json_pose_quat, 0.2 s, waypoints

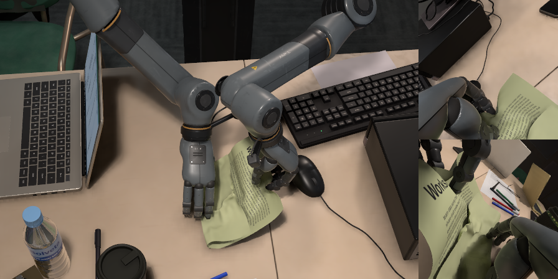R 606 -57 15, 2 -7 -100, 100 2 2, 93, tips 16 -9 123, 29 101 124, 6 100 125, -17 97 121. L 618 75 74, 0 -37 -93, 0 -93 37, 16, tips 17 -31 124, 25 -62 125, 6 -63 124, -14 -63 121. Camera 1333 -57 1202, -59 1 -81, 2 100 0
{"right": {"position": [0.606, -0.057, 0.015], "rotation": [0.031, 0.700, 0.713, -0.018], "gripper": 0.093, "thumb": [0.016, -0.009, 0.123], "index": [0.029, 0.101, 0.124], "middle": [0.006, 0.100, 0.125], "ring": [-0.017, 0.097, 0.121]}, "left": {"position": [0.618, 0.075, 0.074], "rotation": [0.186, 0.982, -0.001, 0.002], "gripper": 0.016, "thumb": [0.017, -0.031, 0.124], "index": [0.025, -0.062, 0.125], "middle": [0.006, -0.063, 0.124], "ring": [-0.014, -0.063, 0.121]}}

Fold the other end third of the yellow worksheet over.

{"right": {"position": [0.604, -0.058, 0.009], "gripper": 0.096, "thumb": [0.017, -0.011, 0.122], "index": [0.029, 0.104, 0.124], "middle": [0.006, 0.105, 0.125], "ring": [-0.018, 0.105, 0.121]}, "left": {"position": [0.619, 0.075, 0.073], "rotation": [0.186, 0.982, -0.001, 0.001], "thumb": [0.017, -0.030, 0.124], "index": [0.025, -0.063, 0.125]}}
